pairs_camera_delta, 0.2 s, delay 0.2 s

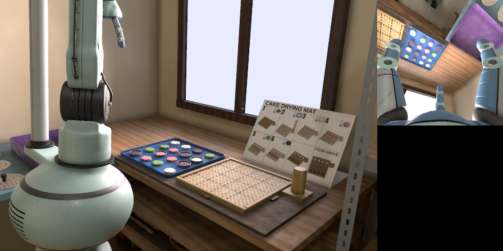R -294 -307 1216, -2 96 26, -70 -21 69, 142, tips 0 -82 147, 71 41 147, -71 41 147. Base. Camera 1349, 2 -96 -26

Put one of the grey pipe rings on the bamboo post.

position x=-1 y=+0 z=-2 rotation rx=+0.1 ry=+0.0 rz=-0.1 | base forward=+20 left=+7 turn_left=-0.7
